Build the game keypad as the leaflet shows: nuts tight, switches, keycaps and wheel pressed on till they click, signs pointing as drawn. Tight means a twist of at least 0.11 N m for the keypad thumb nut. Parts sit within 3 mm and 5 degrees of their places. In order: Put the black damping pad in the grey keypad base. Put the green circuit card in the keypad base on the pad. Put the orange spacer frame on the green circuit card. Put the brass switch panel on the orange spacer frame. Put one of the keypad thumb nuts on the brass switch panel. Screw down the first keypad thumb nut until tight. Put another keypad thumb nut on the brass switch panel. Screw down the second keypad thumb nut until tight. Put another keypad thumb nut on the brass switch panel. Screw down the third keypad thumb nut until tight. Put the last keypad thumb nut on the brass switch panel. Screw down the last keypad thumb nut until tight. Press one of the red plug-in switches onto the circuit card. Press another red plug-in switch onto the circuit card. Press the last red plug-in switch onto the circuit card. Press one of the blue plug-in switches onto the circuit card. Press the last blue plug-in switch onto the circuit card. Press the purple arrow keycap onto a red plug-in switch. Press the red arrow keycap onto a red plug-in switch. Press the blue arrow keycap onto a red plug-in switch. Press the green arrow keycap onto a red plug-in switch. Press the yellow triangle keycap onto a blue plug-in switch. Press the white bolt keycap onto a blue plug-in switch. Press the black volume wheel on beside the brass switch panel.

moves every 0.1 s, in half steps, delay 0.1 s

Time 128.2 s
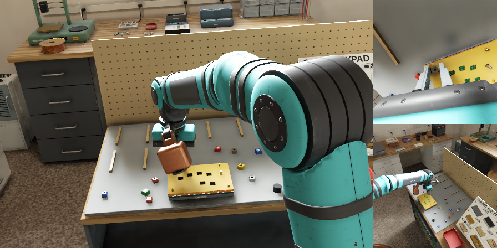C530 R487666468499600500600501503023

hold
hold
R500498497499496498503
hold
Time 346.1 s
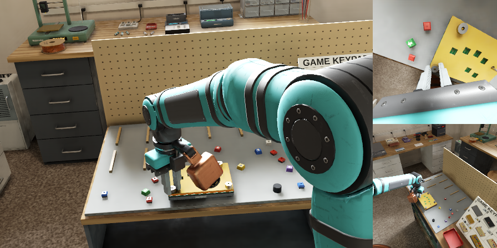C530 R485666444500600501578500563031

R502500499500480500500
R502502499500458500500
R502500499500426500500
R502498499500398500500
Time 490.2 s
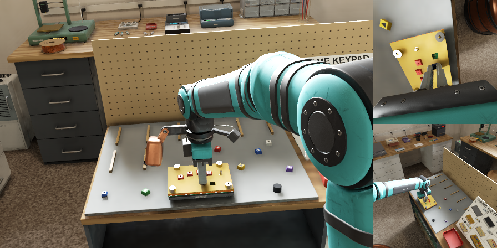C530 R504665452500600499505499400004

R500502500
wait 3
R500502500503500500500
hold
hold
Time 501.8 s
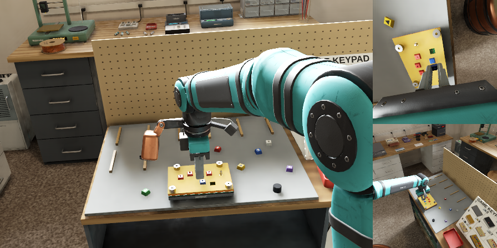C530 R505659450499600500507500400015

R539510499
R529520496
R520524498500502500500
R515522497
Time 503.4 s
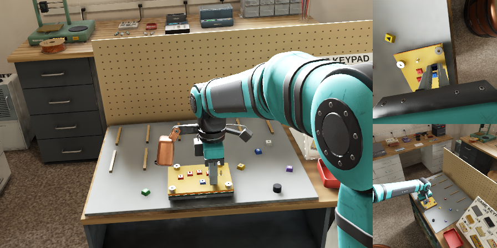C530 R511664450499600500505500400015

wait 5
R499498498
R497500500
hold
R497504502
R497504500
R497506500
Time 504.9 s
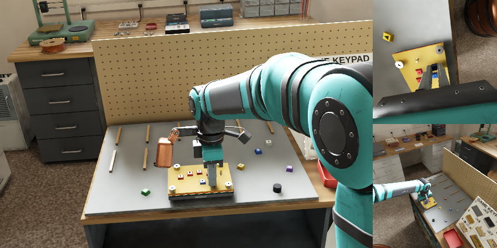C530 R510666451499600500505500400015

R500506500
R500506500
hold
hold
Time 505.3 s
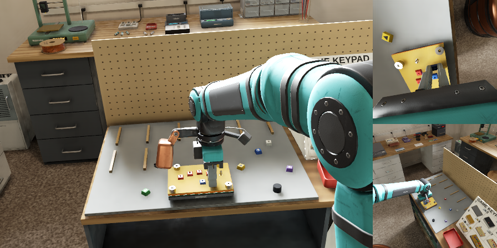C530 R510666450500600500505500400015

hold
R497504500
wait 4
R498504501501500502509
hold
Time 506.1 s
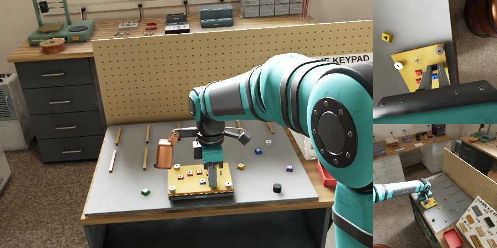C530 R510666450500600500505500400015

R498502501
R498500501502500499509
hold
R498498501
R498498501501500502500
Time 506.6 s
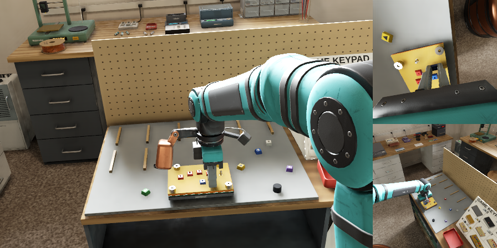C530 R510666451500600500505500400015

R498496501
R498494501
hold
R500492500
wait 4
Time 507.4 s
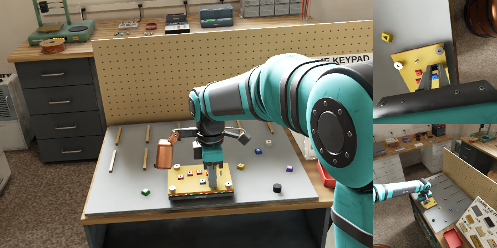C530 R510666451500600500505500400015

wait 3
R500492500500500500515
R500492500500500500507
R502494499
hold
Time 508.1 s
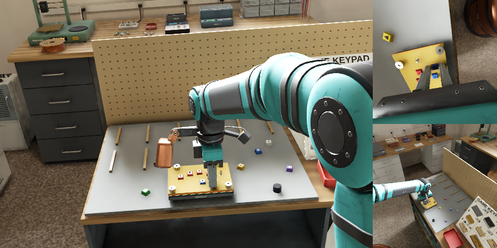C530 R510666451500600499505499400022

R502494499
R502486499503502500500
R502476499503504500506
R500466497500506500500
R502466499500508500500
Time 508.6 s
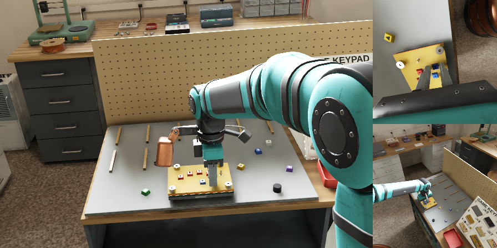C530 R511664451500600500504500400028

R504474502500510500500
R512484504500510500500
R522490507500510500500
R537494511500510500500
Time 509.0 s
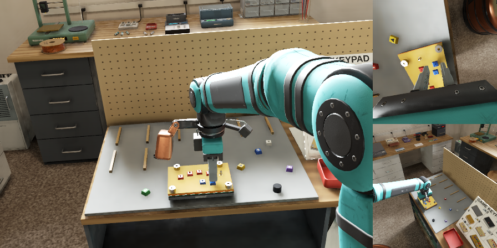C530 R511660451500600500500500400028

R552496517500510500500
R568498523500510500500
R577500526500508500500
R587500529500508500500
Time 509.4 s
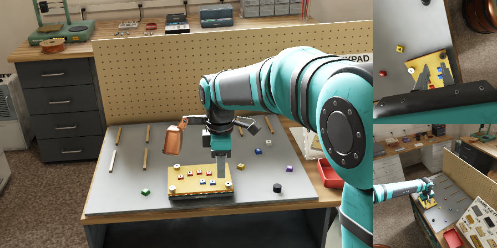C530 R519660454499600500494500400028

R595500531500510500500
R602498533502510499500
R603500535502510499500
R600498534502510499500
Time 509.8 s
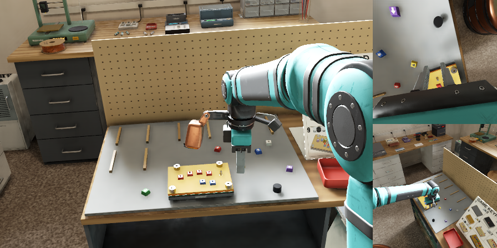C530 R532660458499600500490499401028

R599498533502510499500
R598498531499510498500
R596502528499510498500
R586504525499510498500
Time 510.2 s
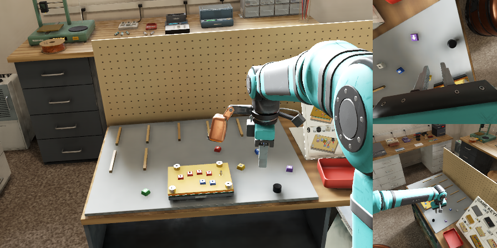C530 R549660464499600500484500401028

R572506522502510499500
R559504517502510499500
R545506512502508499500
R536512509502508499500
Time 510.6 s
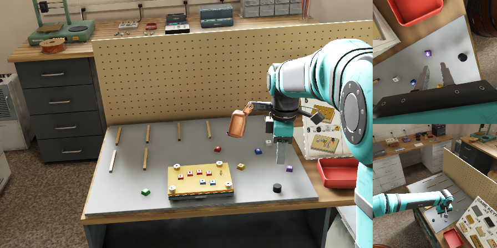C530 R560662468499600500479500402028

R526524506500508500500
R520532503500508500500
R516532501500508500500
R510524497
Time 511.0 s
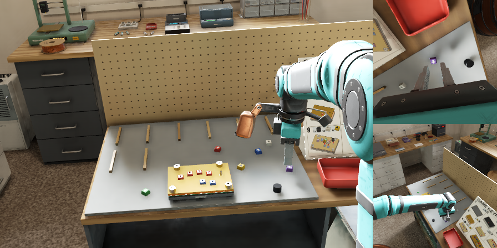C530 R564665469499600500475500403028

hold
hold
R500500497
hold
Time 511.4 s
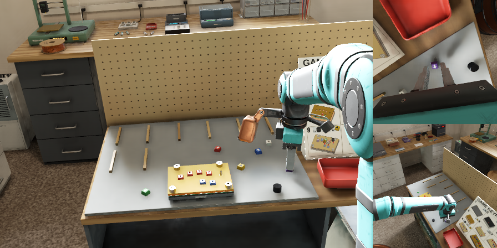C530 R566668469499600500473500404028

R499498498
hold
hold
hold
hold
R499496498
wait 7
R499500498
R499502498500502500500
R497506500
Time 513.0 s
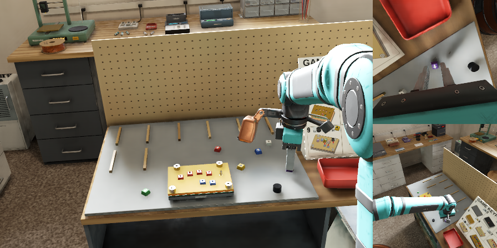C530 R566668469499600500473500404028

R497508500500504500500
R499510498
R499512498
R499510498
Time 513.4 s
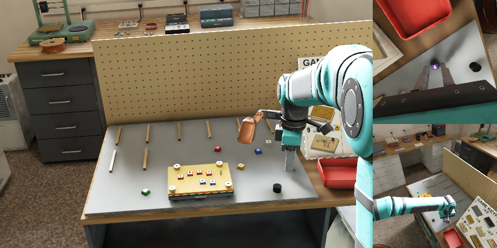C530 R565670470499600500471500404028

R499510498
hold
hold
hold
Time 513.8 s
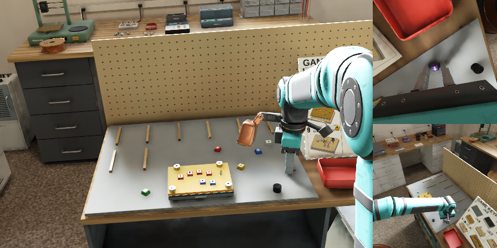C530 R565672470499600500471500404028

R499498498500500500493
hold
R499498498500500500493
hold
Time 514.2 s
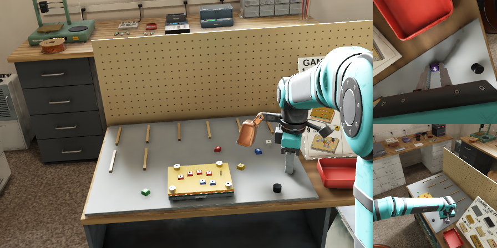C530 R565672470499600500471500404017

R499496498502500499493
hold
hold
R500496497500500500504
hold
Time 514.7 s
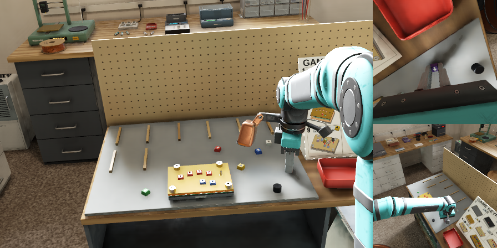C530 R565672470500600500471500404017

hold
R499498498
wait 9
R499488498
R499478498500498500500
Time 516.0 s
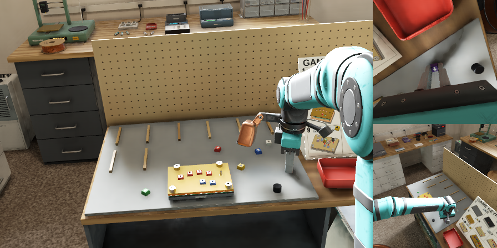C530 R565672470499600500471500404017

R499462498500496500500
R499452498500494500500
R499446498500494500500
R500446500500494500500
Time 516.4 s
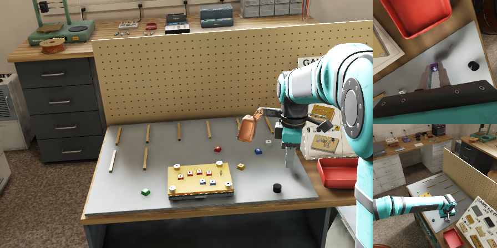C530 R565666470499600500473500404017

R499456498500492500500
R498470497500492500500
R489482495500492500500
R481490494500492500500
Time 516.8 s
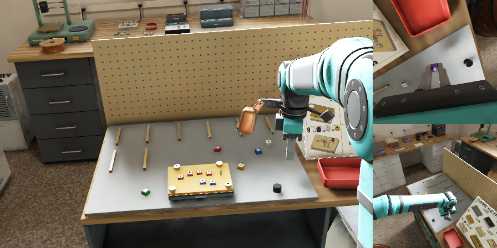C530 R565661470499600500477500403017

R468494493500492500500
R457496491500492500500
R446494489500492500500
R434494486500492500500
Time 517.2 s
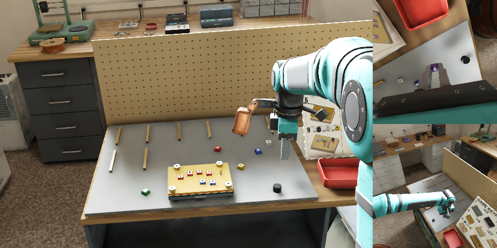C530 R559660469499600500481500402017

R424492483500492500500
R417492483500492500500
R408492484
R402494486501494502500
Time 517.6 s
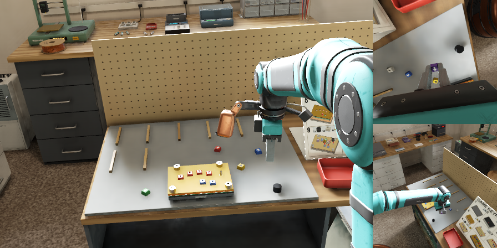C530 R547659467500600500485500401017

R395496486501492502500
R391494484501492502500
R391494481500492500500
R392494479500492500500
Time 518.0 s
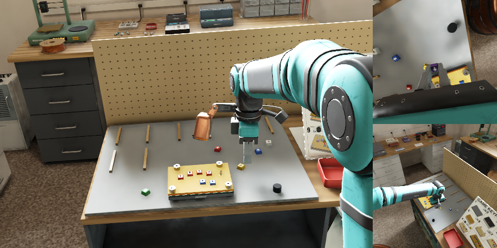C530 R531659465500600500489500401017

R392496479500492500500
R392498479501492502500
R396498478501492502500
R402498479501492502500
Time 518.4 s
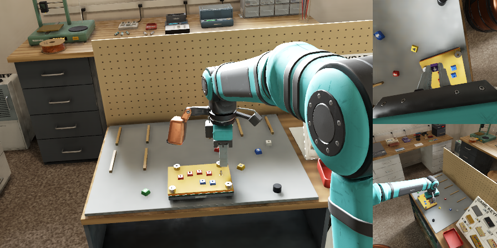C530 R517659462500600500493500400017

R408498481498492501500
R414498485498492501500
R421500489498492501500
R429498489500492500500
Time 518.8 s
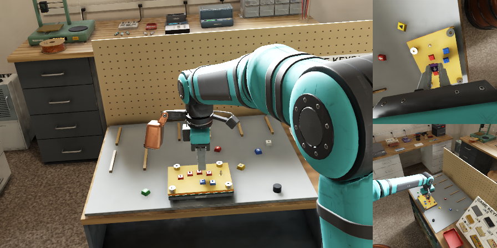C530 R501659460500600500498500400017

R439498489501492502500
R448500493501492502500
R459508494501492502500
R468516496500494500500
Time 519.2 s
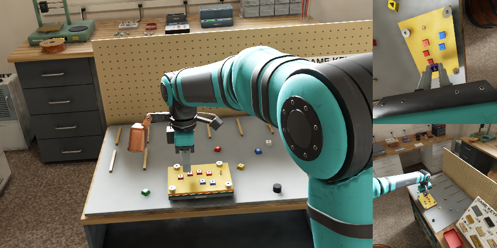C530 R492660459500600500502500400017

R475520496500494500500
R480516497
R488510496
hold
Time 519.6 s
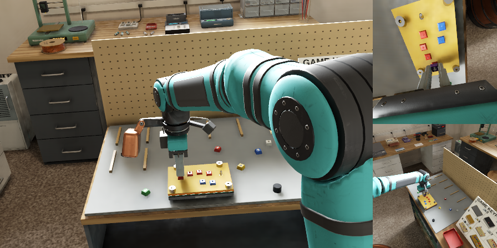C530 R489662458500600500504500400017

hold
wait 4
R503498498
hold
hold
